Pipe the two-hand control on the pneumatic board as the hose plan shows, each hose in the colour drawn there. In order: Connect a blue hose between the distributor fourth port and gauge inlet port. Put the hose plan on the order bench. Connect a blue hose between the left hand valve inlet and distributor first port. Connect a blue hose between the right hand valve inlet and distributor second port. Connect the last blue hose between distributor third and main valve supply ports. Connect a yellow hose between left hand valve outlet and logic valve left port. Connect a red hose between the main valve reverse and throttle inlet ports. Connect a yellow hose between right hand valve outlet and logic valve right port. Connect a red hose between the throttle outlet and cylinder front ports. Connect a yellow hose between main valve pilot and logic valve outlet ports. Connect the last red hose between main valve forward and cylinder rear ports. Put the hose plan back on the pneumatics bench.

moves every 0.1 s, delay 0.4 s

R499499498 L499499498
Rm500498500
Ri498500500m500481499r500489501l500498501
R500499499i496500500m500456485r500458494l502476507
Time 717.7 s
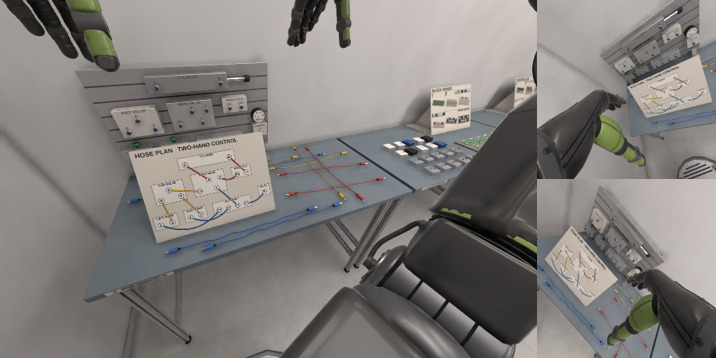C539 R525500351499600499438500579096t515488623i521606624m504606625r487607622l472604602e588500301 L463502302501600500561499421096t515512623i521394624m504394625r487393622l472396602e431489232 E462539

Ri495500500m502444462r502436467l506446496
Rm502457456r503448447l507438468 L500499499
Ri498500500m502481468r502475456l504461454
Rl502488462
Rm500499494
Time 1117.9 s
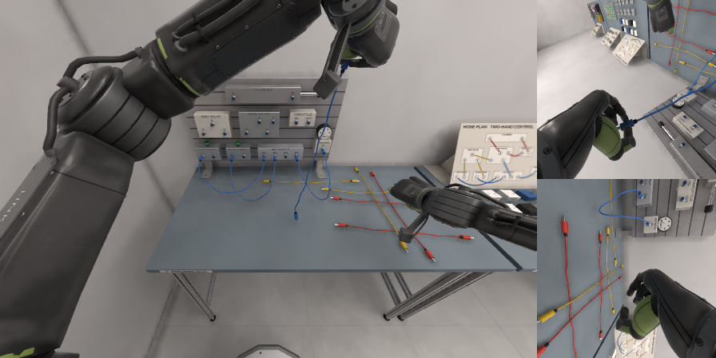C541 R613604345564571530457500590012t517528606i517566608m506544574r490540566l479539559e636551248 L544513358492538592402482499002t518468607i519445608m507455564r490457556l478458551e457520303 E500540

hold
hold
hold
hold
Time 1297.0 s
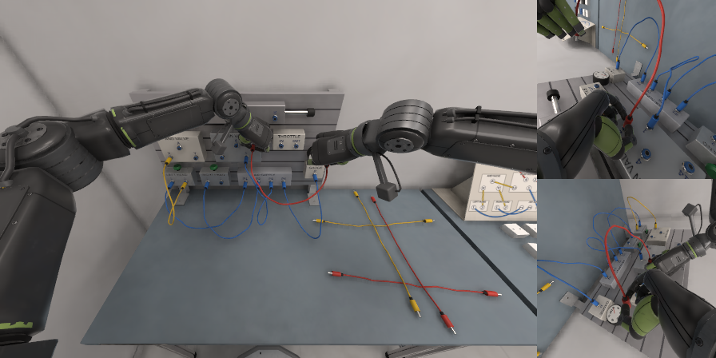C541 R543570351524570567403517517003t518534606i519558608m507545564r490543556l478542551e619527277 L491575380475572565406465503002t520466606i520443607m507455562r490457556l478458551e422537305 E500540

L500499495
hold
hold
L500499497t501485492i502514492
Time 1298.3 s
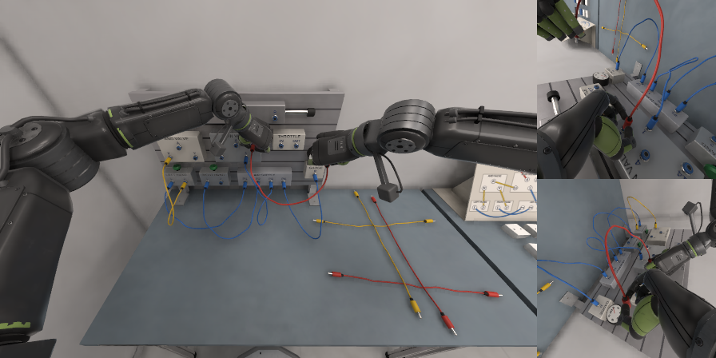C541 R543570350524570567403517517003t518534606i519558608m507545564r490543556l478542551e619527276 L491575378475572565406465503007t518470608i519440608m507455562r490457556l478458551e421536304 E500540

L499498498r500500502l500500502
L501493497r500500502l500500502
L503487495r500500502
L503482492r500500502l500500502
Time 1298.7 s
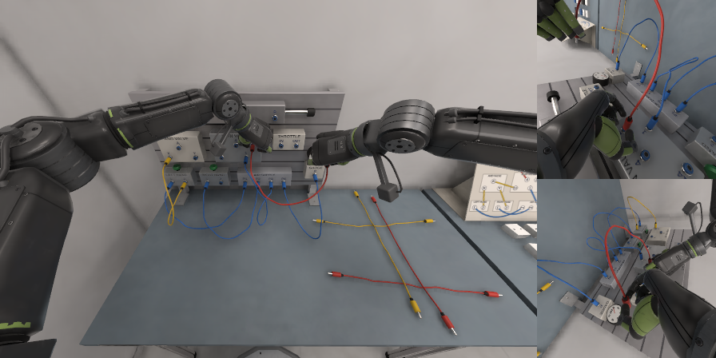C541 R543570351524570567403517517003t518534606i519558608m507545564r490543556l478542551e619527276 L491575378475572565406465503014t517474607i518433608m507456569r490459561l478460555e421536304 E500540

L501481488501499499500r500500502
L491484483502498498500l500500502
R498499499 L480490479502496497500r500501501
R493499501500499500500 L473493478502495497500
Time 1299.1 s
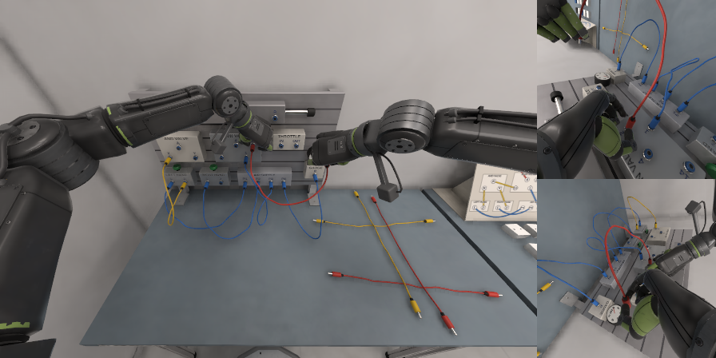C541 R543570351524570567403517517003t518534606i519558608m507545564r490543556l478542551e619527276 L492573378475572565406465503013t517473607i518433608m506456574r490459563l478461557e422535304 E500540

R488500504500497499500 L474494478502495497500
R484502508500495499500 L475494478503495497500
R480503510500494499500 L476494478503495497500
R477503512500493498500 L475494478502494497500
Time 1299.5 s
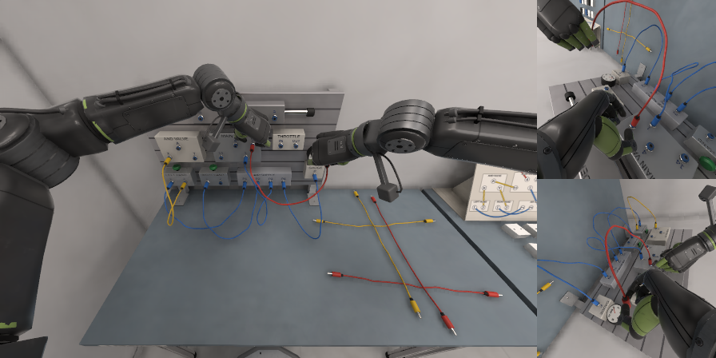C541 R543570351524570567403517517003t518534606i519558608m507545564r490543556l478542551e619527276 L490567372475571566406466500013t517473607i518433608m506456574r490459565l478461559e415532300 E500540

R474503513500493498500 L475495478501494497500
R474503513500493499500 L475498479501493497500
R474504513500494499500 L475501479501492497500
R476504515499497500500 L476502478501492497500e481503478
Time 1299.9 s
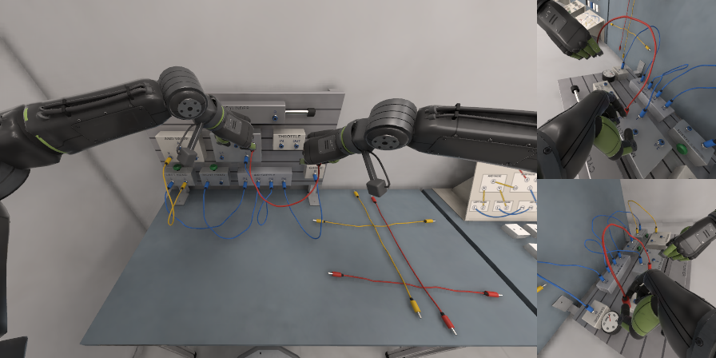C541 R537571354521570568402518510003t518534606i519558608m507545564r490543556l478542551e615527281 L478564362473569567405472491013t517473607i518433608m506456574r490460566l478461559e403533293 E500540

R477504517e474502517 L476502478501492497500
R480503516499500500500 L478503479500492497500
R482501515499500500500t500503499 L481501482500493497500
R487502511 L485501487500494498500
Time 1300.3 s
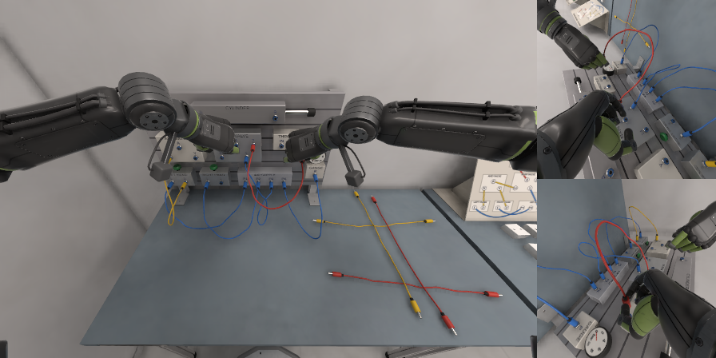C541 R526573360515570570402521501003t518534606i519558608m507545564r490543556l478542551e606527290 L468564353469569565405477480013t517473607i518433608m506456574r490460566l478461559e393535284 E500540

R492502507499500500500 L491501492500496499500
R497500503 L497500495
hold
hold
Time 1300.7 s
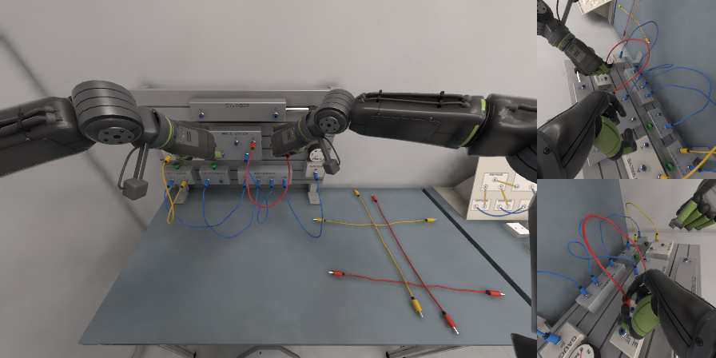C541 R518573367515572568402521500003t518534606i519558608m507545564r490543556l478542551e596526296 L459563346466570563406481471013t517473607i518433608m506456574r490460566l478461559e385535275 E500540

hold
hold
hold
R502499499
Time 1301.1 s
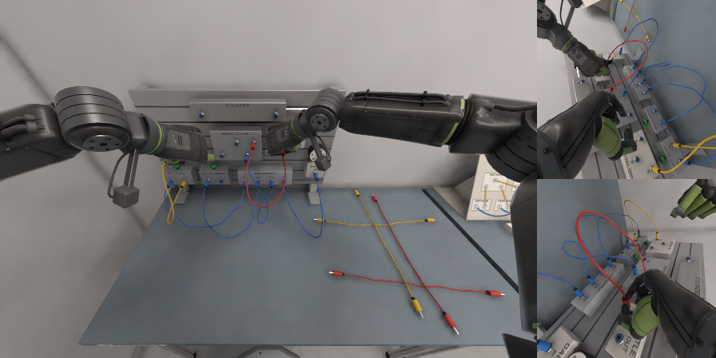C541 R515574370515573567402521499003t518534606i519558608m507545564r490543556l478542551e593526298 L455564343464571561408482466013t517473607i518433608m506456574r490460566l478461559e384536272 E500540

R503499499
hold
hold
hold
hold
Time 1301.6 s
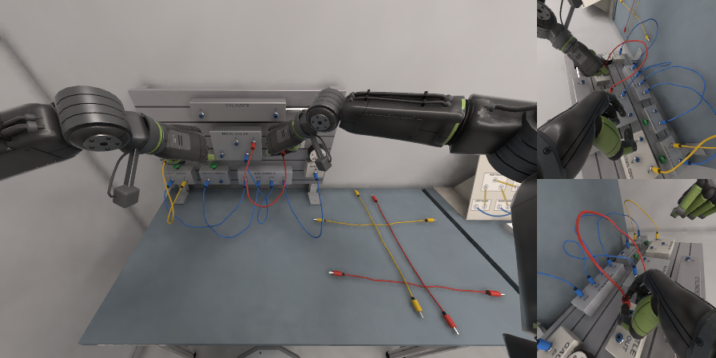C541 R515574370515572567402521499003t518534606i519558608m507545564r490543556l478542551e593526298 L455564343464571561408482466013t517473607i518433608m506456574r490460566l478461559e384536272 E500540

R500498501
R500498503499499500500
R500499504498498500500
R500499504498497500500
R499498504499497501500
R500498504499498500500
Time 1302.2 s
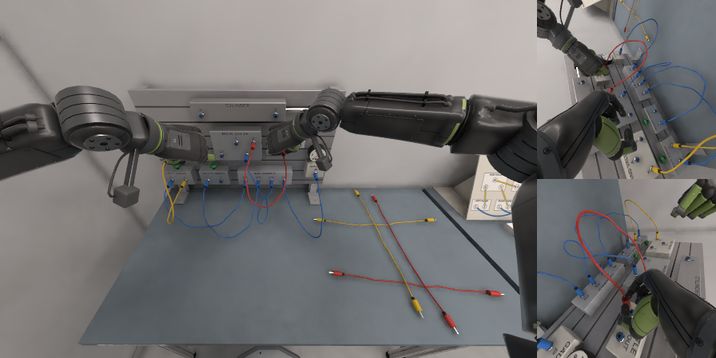C541 R515574370515572567402521499003t518534606i519558608m507545564r490543556l478542551e593526298 L455564343464571561408482466013t517473607i518433608m506456574r490460566l478461559e384536272 E500540

R500499503499498500500
R500498502
R501499501
R501499501
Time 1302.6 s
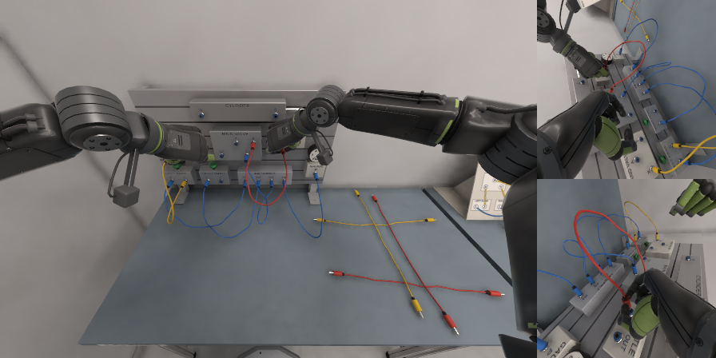C541 R515574373513574566402521495003t518534606i519558608m507545564r490543556l478542551e592528299 L455564343464571561408482466013t517473607i518433608m506456574r490460566l478461559e384536272 E500540

R501499501
R501498501
R501499502 L501499499
R500499502i501495497
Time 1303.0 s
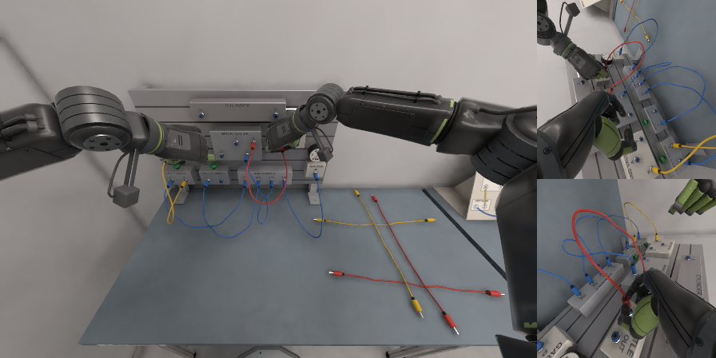C541 R514574374511575565402521493003t518534606i519558608m507545564r490543556l478542551e592529300 L455564343464571561408482466013t517473607i518433608m506456574r490460566l478461559e384536272 E500540

R500499502
R501499503t500505498i501494497m500500499
R501500503t500506497
R501499498t500507497i501493496
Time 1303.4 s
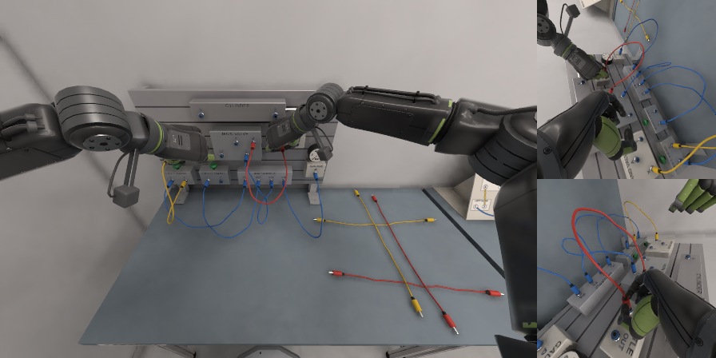C541 R514574375511575565402521493003t518534606i519558608m507545564r490543556l478542551e591530301 L455564343464571561408482466013t517473607i518433608m506456574r490460566l478461559e384536272 E500540

Ri501492496l500500499
hold
R500499498
hold
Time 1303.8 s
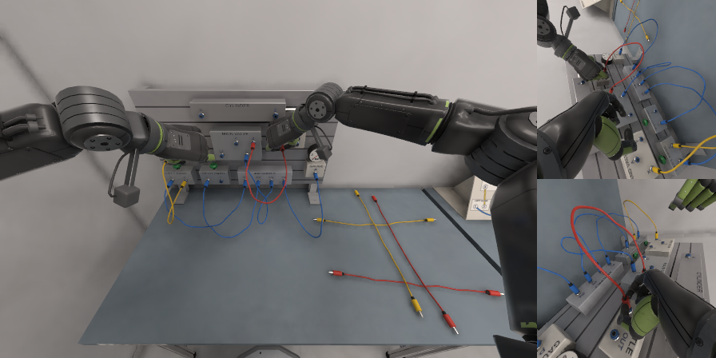C541 R514574376511575565402521493003t519533606i519558608m507545564r490543556l478542551e590530301 L455564343464571561408482466013t517473607i518433608m506456574r490460566l478461559e384536273 E500540

hold
Ri502493496
R501499499t500508496i502492495
R501499500
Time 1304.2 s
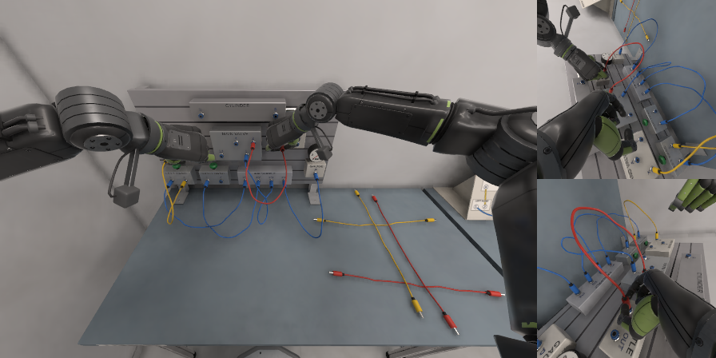C541 R514574376511575565402521493003t518533606i518558608m507545563r490543556l478542551e591530301 L455564343464571561408482466013t517473607i518433608m506456574r490460566l478461559e384536272 E500540

R500499501
R500499502
R500499503t500510495i501490494
R501499503t500512493i502488493
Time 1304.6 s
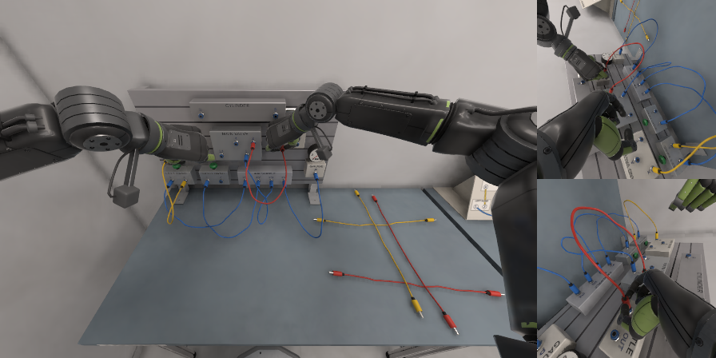C541 R514574376511575565402521494003t519533606i519558608m507545563r490543556l478542551e591530301 L455564343464571561408482466013t517473607i518433608m506456574r490460566l478461559e384536272 E500540

R501499503t500514492i502487492
R501499504t500516491i503485491
R500500504t500517490i500484489
hold
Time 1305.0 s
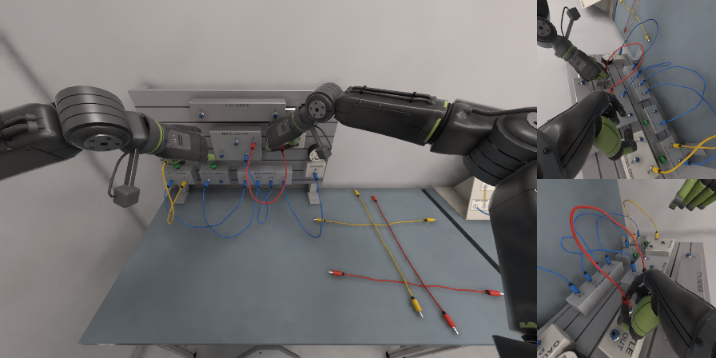C541 R514574377511575565402521493003t519533606i519558608m507545563r490543556l478542551e590531302 L455564343464571561408482466013t517473607i518433608m506456574r490460566l478461559e384536273 E500540

R501499505
R501499506t500518490
R501499507
R501499507
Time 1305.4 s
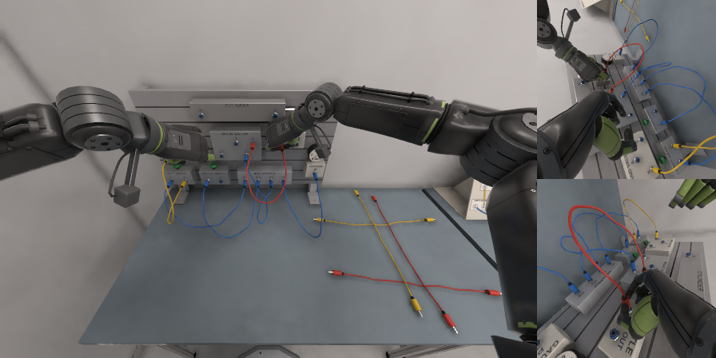C541 R514574378511575565402520493003t519534606i519558608m507545563r490543556l478542551e589531302 L455564343464571561408482466013t517473607i518433608m506456574r490460566l478461559e383536273 E500540

R501499508
R501499507
R501499506
R501499507
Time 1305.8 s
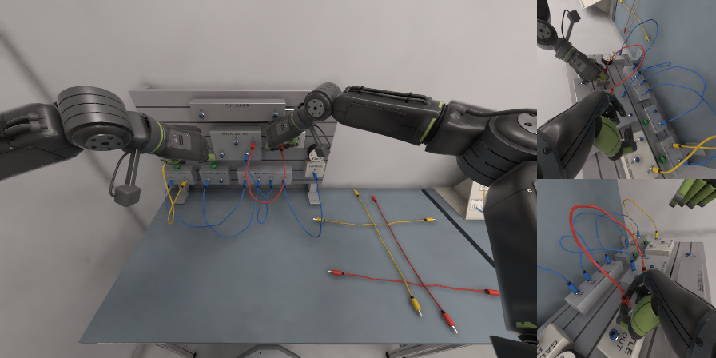C540 R514574378511575565402520493003t520534606i519557607m507545563r490543556l478542551e589531303 L455564344464571561408482466013t517473607i518433608m506456574r490460566l478461559e384536274 E500540

hold
hold
R501500505
R501500504
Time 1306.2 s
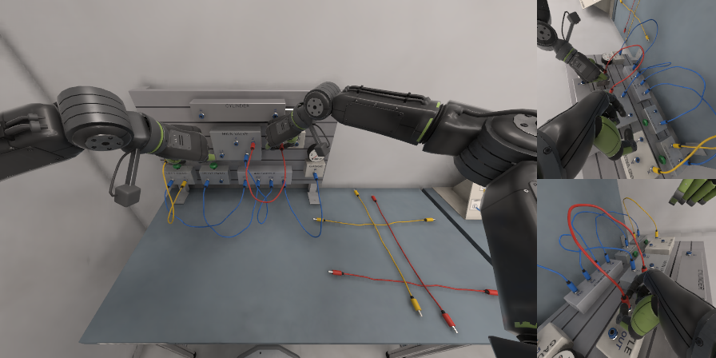C540 R514574380511575565402521493003t521534606i519557607m507545563r490543556l478542551e588532304 L455564344464571561408482466013t517473607i518433608m506456574r490460566l478461559e384536274 E500540

R501500503
R501500502
R501500501
R501499499
R501499498
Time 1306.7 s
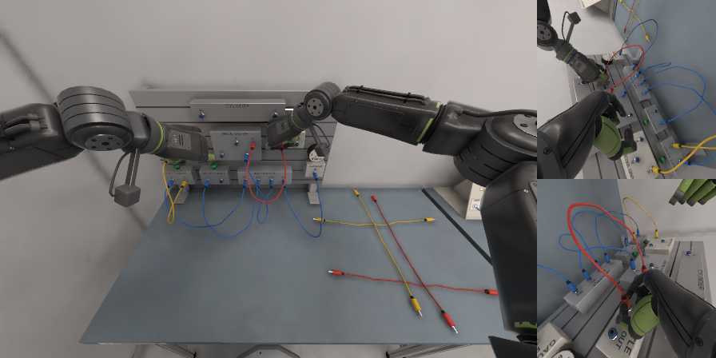C540 R514574379511575565402520493003t521534606i519557607m507545563r490543556l478542551e588532303 L455564344464571561408482466013t517473607i518433608m506456574r490460566l478461559e384536273 E500540

R501499497t498518489
hold
R500499496
R500499496t499516491i503485491
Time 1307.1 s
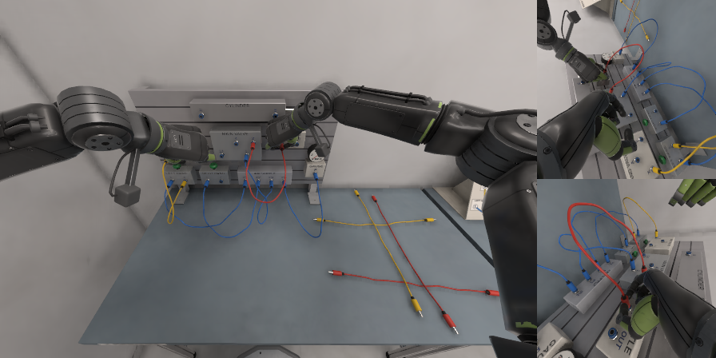C541 R514574379511575565402520493003t521534606i519557607m507545563r490543556l478542551e589532303 L455564343464571561408482466013t517473607i518433608m506456574r490460566l478461559e384536273 E500540

Rt500518489i503483489
hold
Ri504483488
Rt500514493i503487492
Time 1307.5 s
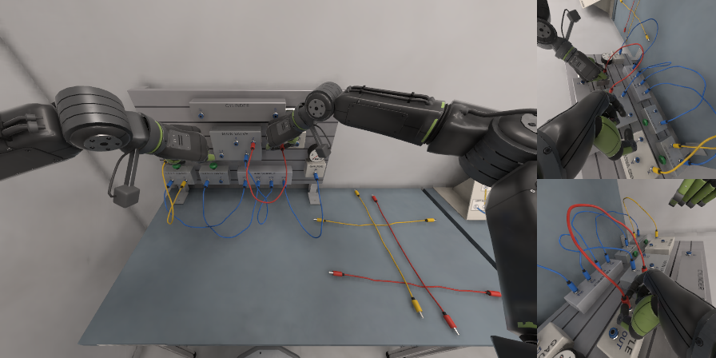C541 R514574378511575565402520494002t519534606i519557608m507545563r490543556l478542551e590531301 L455564343464571561408482466013t517473607i518433608m506456574r490460566l478461559e383536272 E500540

R500498498t500505498i501495498
Rt500499500i500501500
R500498499t500496501i500503500
Rt500494501i499505500
Rt500492500i499510499m500499505r500498503l501499504
Rt499496499i499507499m500500506r500497504l500499503
Rt499499499m500500506r500498506l501498506
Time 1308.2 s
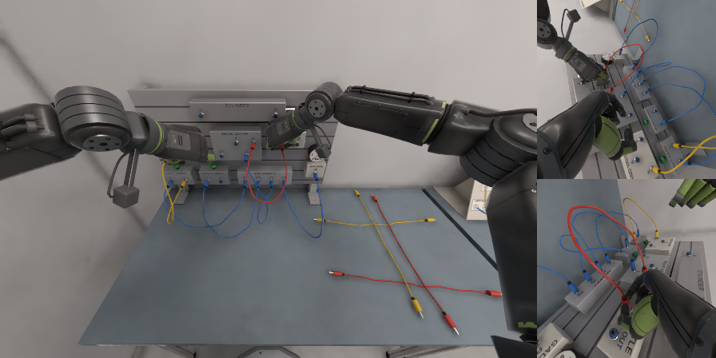C541 R514574377511575565402521493004t518533607i518558609m507545563r490543556l478542551e590531301 L455564343464571561408482466013t517473607i518433608m506456574r490460566l478461559e384536272 E500540

Rt499502499m499500506l500499502
Ri500499500r500500503l501498503
Rt500501500m500499504r500500502l501499503
R501498498r500500502l501500504
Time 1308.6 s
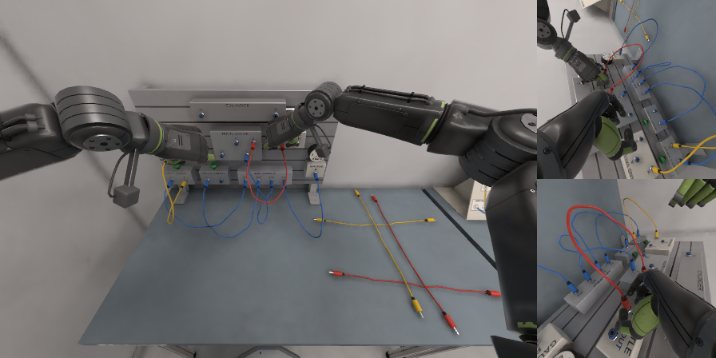C541 R514574378511575565402521493015t518526607i517567608m507544567r490541559l478541553e590531302 L455564343464571561408482466013t517473607i518433608m506456574r490460566l478461559e384536272 E500540

R500492496r500500502l500500502
R499485493r500500502
R502481488501503500500
R508481483501506501500e508483489
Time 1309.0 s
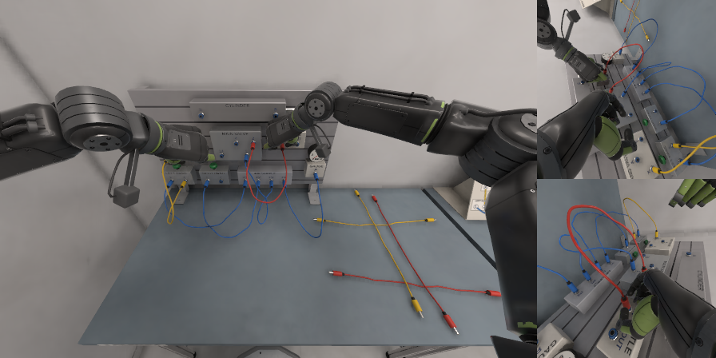C541 R514574378511575565402521493013t517527606i517567607m506544573r490540563l479538558e590531302 L455564343464571561408482466013t517473607i518433608m506456574r490460566l478461559e384536272 E500540

R517484478502510502500
R525488474503513502500
R528491472503515502500 L502498498
R528493473503515502500 L503499498500499499500
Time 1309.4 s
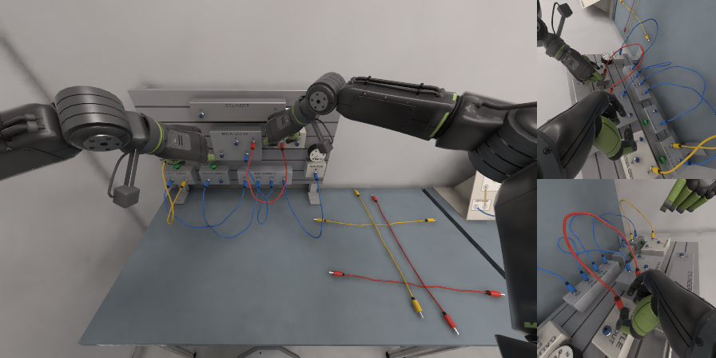C541 R515568374513574566402521496012t517527607i517566607m507544574r490540565l478539559e591528300 L455564343464571561408482466013t517473607i518433608m506456574r490460566l478461559e384536272 E500540

R528493473503515502500 L504499498501499499500
R527494474502515502500 L504499497501499499500
R523498480502516502500 L504500497501499498500
R519503486502516502500e506494492 L505500497501499498500
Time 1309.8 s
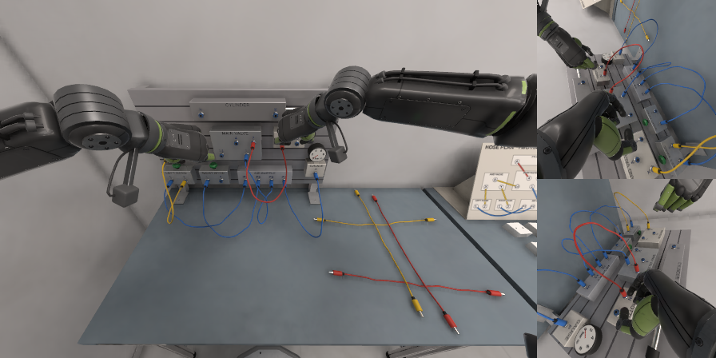C541 R525563364524572565403517516012t517527607i517566607m507544574r490540566l478539559e600521292 L455563343464571561408482466013t517473607i518433608m506456574r490460566l478461559e384536272 E500540

R516507489502516501500 L504499497501499498500
R515508491502516501500 L504499497501499498500
R514509491501516501500 L504499496501499498500
R515508491501515501500 L505498496501499498500
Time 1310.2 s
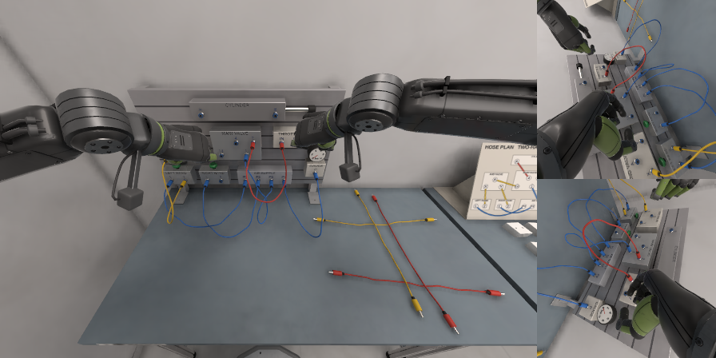C541 R536562355536571561408513538012t517527607i517566607m507544574r490540566l478539559e608518284 L457563342465571561408485464013t517473607i518433608m506456574r490460566l478461559e384536273 E500540

R515508490501515501500 L505498496501499498500
R516509491502516501500 L506499496501499498500
R516508492502516501500 L506499496501499498500
R515508491502515501500e496498501 L505499496501499498500
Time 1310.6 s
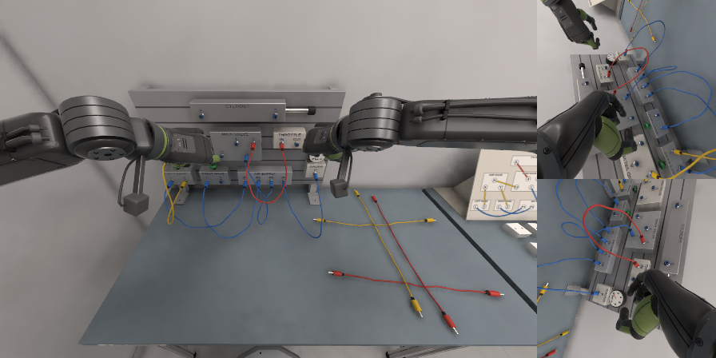C541 R543566351548570553420510559012t517527607i517566607m507544574r490540566l478539559e609518282 L459564341466571562408488463013t517473607i518433608m506456574r490460566l478461559e384536273 E500540

R515508491501515501500 L504499497501499498500
R515508491501515501500 L504499496501499498500
R516508491502516501500 L505499496501499498500
R516508492502516501500 L505499496501499498500
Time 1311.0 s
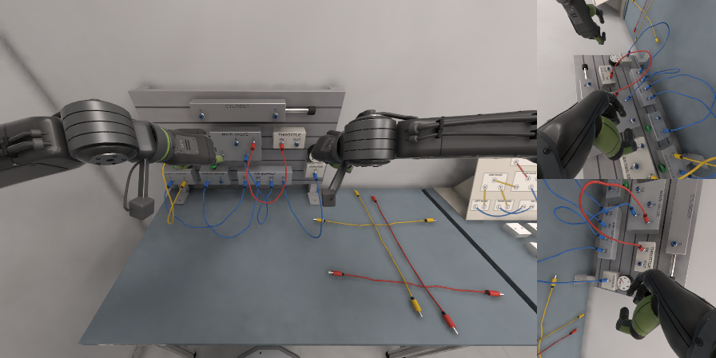C541 R549570348556570544433507574012t517527607i517566607m507544574r490540566l478539559e609518283 L461564340467571562408491462013t517473607i518433608m506456574r490460566l478461559e384536274 E500540

R516508492501515501500 L505499497501498498500
R515507491501515501500 L505499497501499498500
R514507491502515501500 L505499497501499498500
R513506493502513501500 L504499497501499498500
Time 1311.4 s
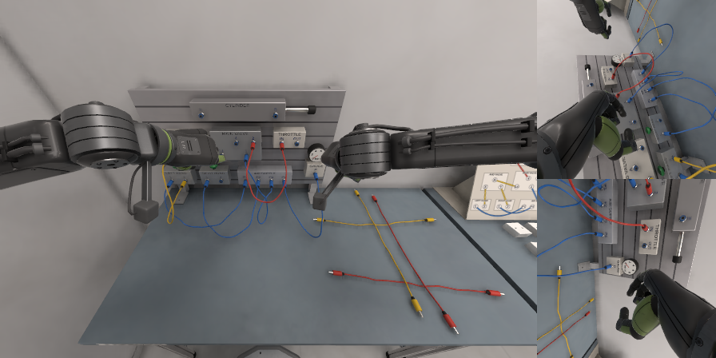C541 R557574343564570531454504589012t517527607i517566607m507544574r490540566l478539559e607518284 L463564339469571563409495460013t517473607i518433608m506456574r490460566l478461559e385536274 E500540

R510505495501509501500e498499502 L503499497
R507503496500506500500 L502499497
R503500497500503500500
hold
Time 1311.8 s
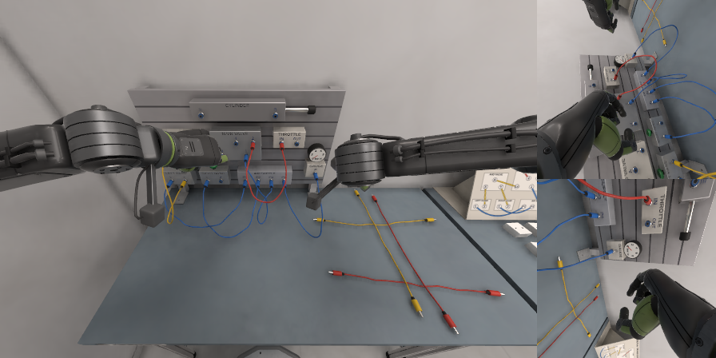C541 R563577340568571518474501597012t517527607i517566607m507544574r490540566l478539559e606519285 L465563338469571563409498458013t517473607i518433608m506456574r490460566l478461559e385536275 E500540

hold
hold
hold
B500497498
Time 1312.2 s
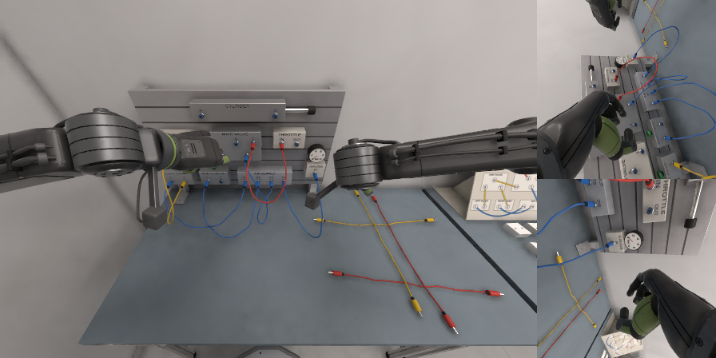C541 R566579338569571513482500598012t517527607i517566607m507544574r490540566l478539559e606519286 L465564338470571563409499458013t517473607i518433608m506456574r490460566l478461559e385536276 E500540

B501490491
L502499499 B503479482
L505499499500499500500 B504467473
L508499500 B504457465
B505449459
B506444455
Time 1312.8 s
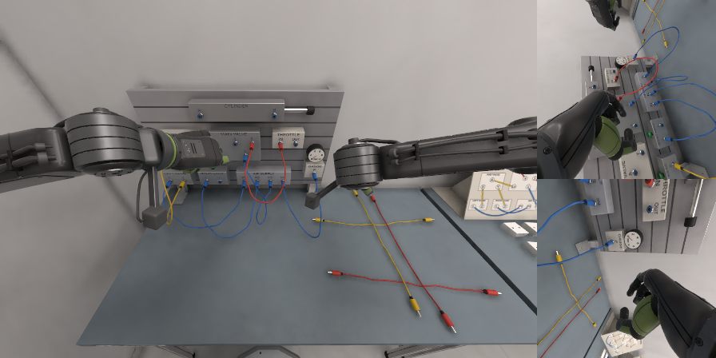C541 R566578338569571513482500598012t517527607i517566607m507544574r490540566l478539559e607519286 L466564338470572563409499458013t517473607i518433608m506456574r490460566l478461559e387536276 E500540

B506440452
B505440451
B505441451
B505445454
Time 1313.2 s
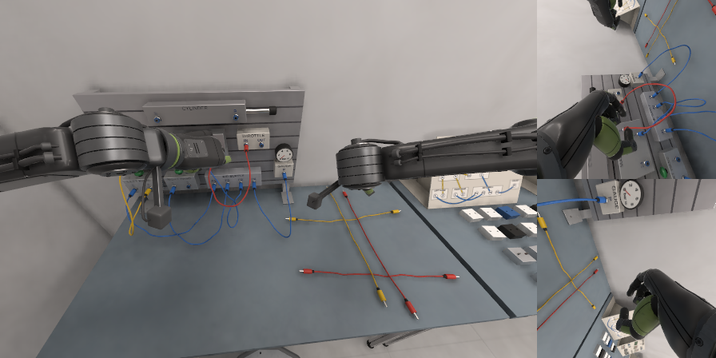C541 R567579338569571512482500598012t517527607i517566607m507544574r490540566l478539559e612519284 L467564338470572563410499457013t517473607i518433608m506456574r490460566l478461559e392536279 E500540

B504451459
R499499499 B504459467
B503469475
B503479483
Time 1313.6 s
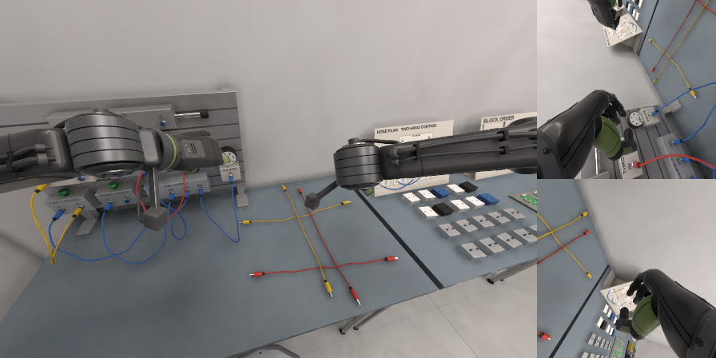C541 R566579338569571513482500598012t517527607i517566607m507544574r490540566l478539559e606519285 L465564337470572563410499457013t517473607i518433608m506456574r490460566l478461559e385536275 E500540

hold
hold
hold
hold
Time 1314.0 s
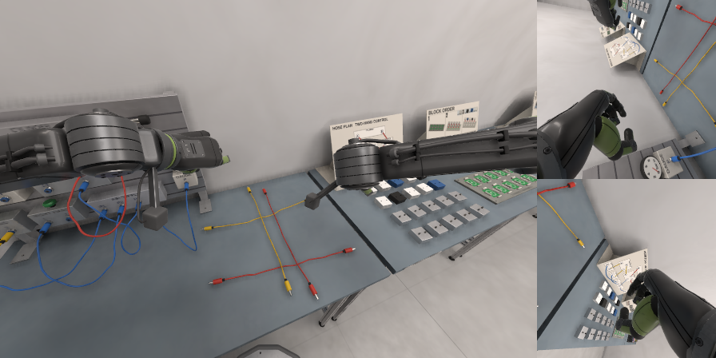C541 R565579338569572513482500598012t517527607i517566607m507544574r490540566l478539559e604519286 L465564337469571563410499457013t517473607i518433608m506456574r490460566l478461559e383536275 E500540

hold
hold
hold
hold
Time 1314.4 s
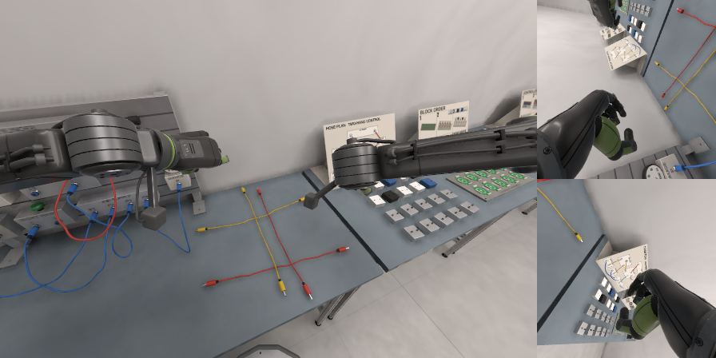C541 R565579338569571513481500598012t517527607i517566607m507544574r490540566l478539559e606519286 L465564338470572563410500457013t517473607i518433608m506456574r490460566l478461559e385537275 E500540

hold
R495503495500503500500 L500503504
R492509491500506500500 L502508511
R489515488500509500500 L504514518
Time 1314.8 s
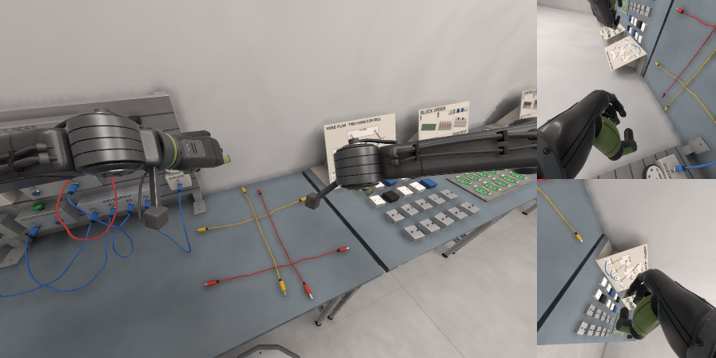C541 R566579338569571513482500598012t517527607i517566607m507544574r490540566l478539559e606519286 L465564338470572563410499457013t517473607i518433608m506456574r490460566l478461559e385536276 E500540

R486520484500512500500 L505517524501501500500
R482522481500514500500e465504524 L505519527
R480524479500515500500e457498522 L506520529502501501500
R480524478500516500500e452494519 L506520529
